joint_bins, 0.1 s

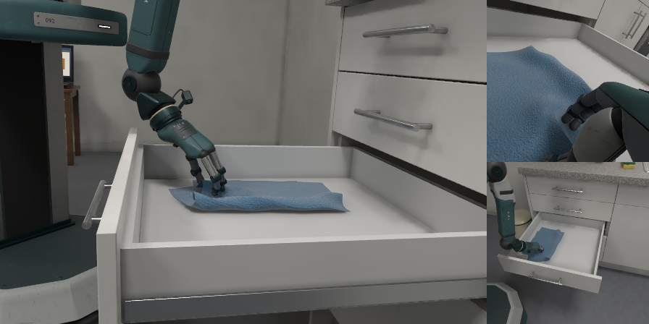R joints -9 67 126 -55 34, 472 97 495, 11 35 -93, 96 -29 0, 48, tips 15 15 124, 21 78 126, 4 78 126. Torso joints 456. Camera 972 -556 738, -53 82 -23, 83 55 5

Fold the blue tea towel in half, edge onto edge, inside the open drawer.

128 128 128 128 128 99 128 128 128 128 127 128 128 128 128 128
